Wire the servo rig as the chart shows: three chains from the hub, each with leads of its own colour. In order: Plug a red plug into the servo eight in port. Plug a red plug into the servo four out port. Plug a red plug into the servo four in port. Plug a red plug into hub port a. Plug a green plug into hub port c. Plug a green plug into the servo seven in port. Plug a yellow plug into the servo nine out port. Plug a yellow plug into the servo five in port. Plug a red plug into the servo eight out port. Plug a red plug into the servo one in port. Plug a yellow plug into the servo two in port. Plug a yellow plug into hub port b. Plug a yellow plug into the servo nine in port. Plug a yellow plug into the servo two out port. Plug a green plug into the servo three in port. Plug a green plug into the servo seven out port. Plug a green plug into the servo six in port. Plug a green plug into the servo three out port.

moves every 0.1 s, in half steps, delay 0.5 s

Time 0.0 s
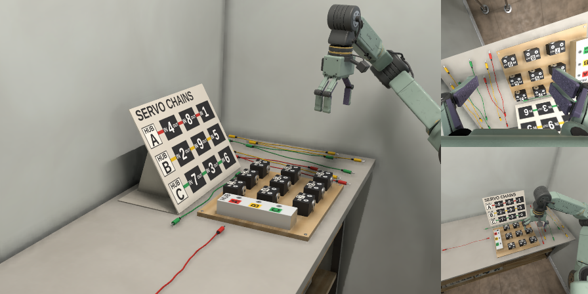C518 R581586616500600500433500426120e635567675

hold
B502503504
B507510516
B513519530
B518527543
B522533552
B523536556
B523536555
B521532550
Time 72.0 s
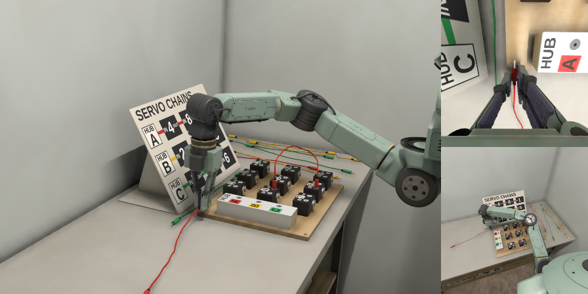C518 R490639569499600498591500458010e563591624

R502518504484500508500
R502512504491500504500
hold
hold
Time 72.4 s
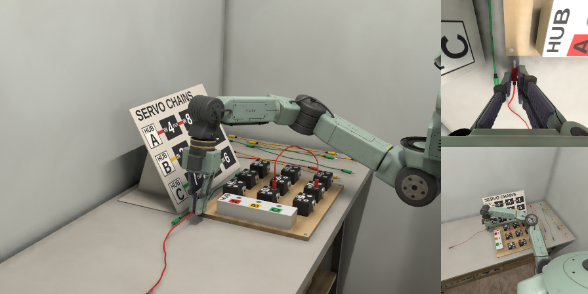C518 R488640564492598484591500458010e564595628

R503500503
R507502506
R506502508
R504502509
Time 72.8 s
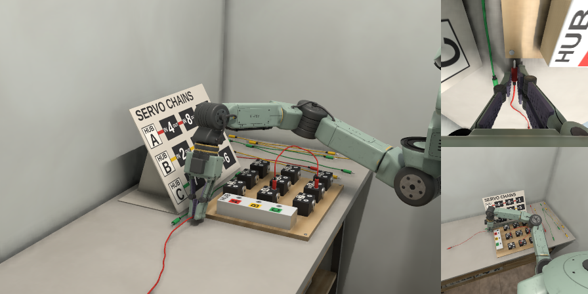C518 R488644564487595472591500458010e567599635

hold
R502500504504498498500
R503498505505498497500
R503494505507500497500
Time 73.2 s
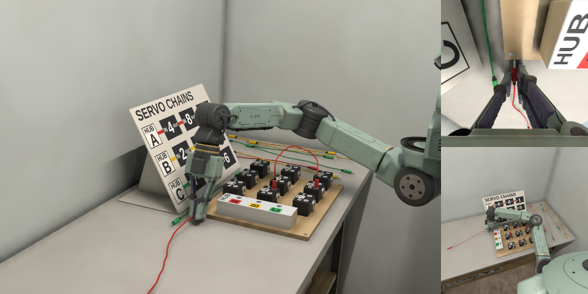C518 R488644565487595472591500458010e567600636

R503492507509502496500
R504488509511502495500
R505488511513500494500
R503490512513500494500
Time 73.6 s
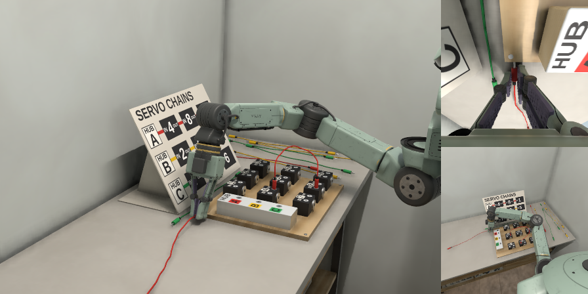C518 R489644565487595473591500459010e568599636

R504492514515500493500
R505492515515500493500
R506492517516502492500
R505494515515502493500
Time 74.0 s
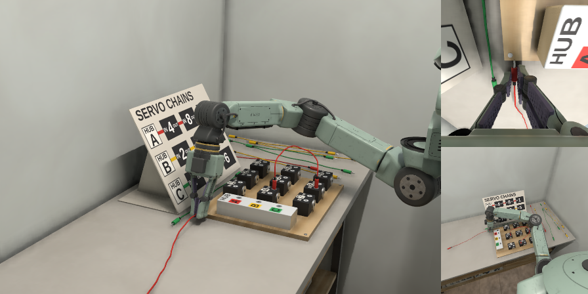C518 R489643565489597477591500458011e567597634

R506496513515500493500
R507496515515500493500
R506496513515500493500
R505498511511500495500
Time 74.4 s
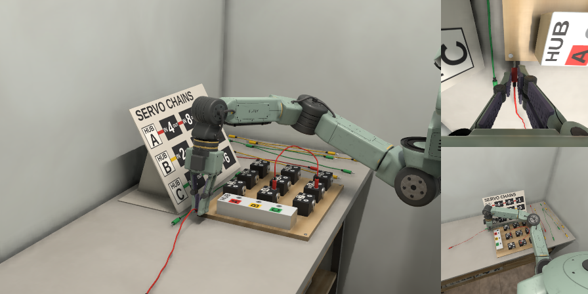C518 R490640567493599486591500459011e565593629

R503498507507500497500
hold
R501500502
hold
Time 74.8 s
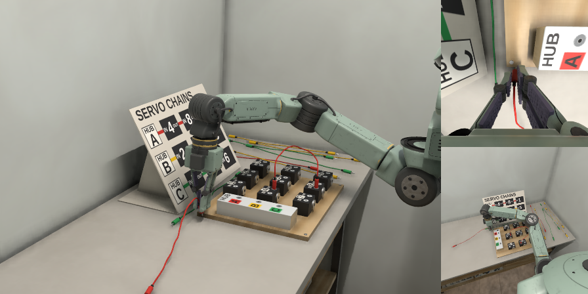C518 R491639570498600496591500458010e564591625

hold
R499498498
R497492497500500500495
R498478496
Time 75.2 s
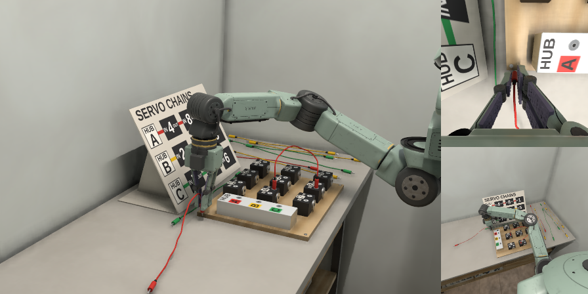C518 R491639571500600499591500458010e564590624

R499468498500500500500
R501460497
R505458497500498500500
R512454497502496499500
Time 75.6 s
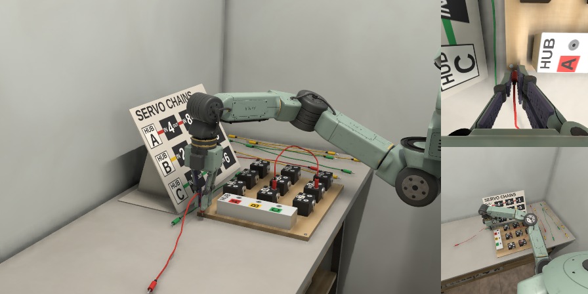C518 R491639570500600500591500458010e563590624

R521454497502496499500
R530462497496496502500
R540474501493496503500
R553480511491498504500
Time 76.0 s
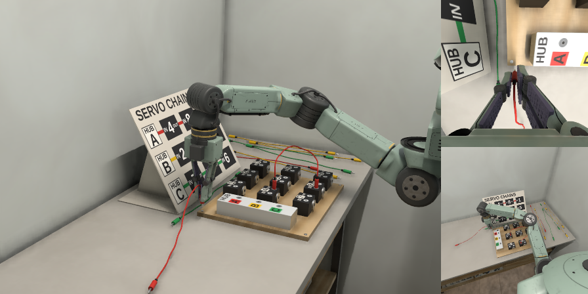C518 R491631570500600500591500458010e564587622

R562484515491498504500e547498564
R572486522489498505500e546520576
R574490528489496505500e548530577
R573494530491496504500
